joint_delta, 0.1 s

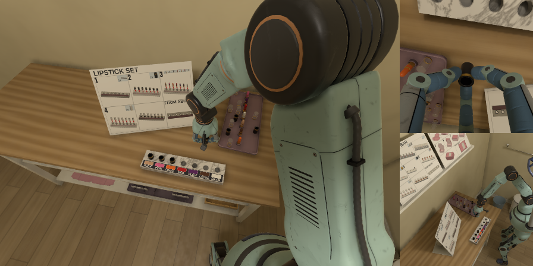R joints -23 30 113 -18 29 -15, 439 161 118, 11 -7 -99, 59 80 1, 16, tips 0 -16 146, 14 8 146, -14 8 146. Torso joints 305. Base. Head -3 56. Camera 41 207 746, 56 -3 -83, -5 -100 0

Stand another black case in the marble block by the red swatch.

R449500506505512580485t500508497i491494495m511494495 B500500500
